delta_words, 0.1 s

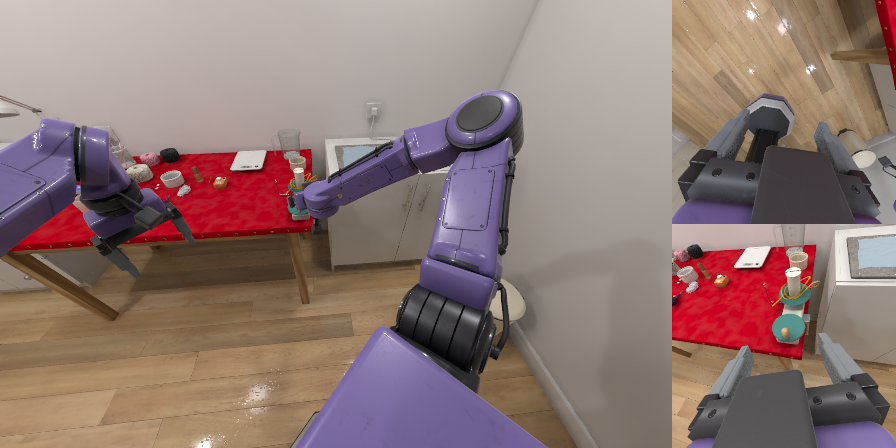R -101 447 590, -32 55 77, 92 -1 39, 94. L -346 351 282, 0 100 0, 64 0 77, 94. Camera 1394, 0 69 72, 100 0 0

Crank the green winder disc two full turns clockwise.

done
